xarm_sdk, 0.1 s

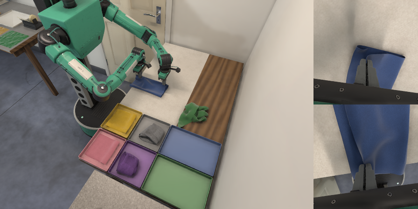R 466 58 40, 0 0 -100, 1 -100 0, 2. L 664 57 54, 0 0 -100, 1 -100 0, 2. Base. Camera 1018 -820 1013, -26 56 -79, 90 43 0
right.set_servo_cartesian([465.6, 58.4, 40.0, -180.0, 0.0, 0.4])
right.set_gripper_position(15)
left.set_servo_cartesian([663.6, 56.5, 54.0, 179.9, 0.1, 0.5])
left.set_gripper_position(14)
base.move(0.0, 0.0, 0.0)

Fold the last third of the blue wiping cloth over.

right.set_servo_cartesian([464.4, 61.0, 27.1, -179.9, 0.0, 0.4])
right.set_gripper_position(3)
left.set_servo_cartesian([663.4, 59.5, 40.9, 180.0, 0.0, 0.5])
left.set_gripper_position(3)
base.move(0.0, -0.1, 0.0)
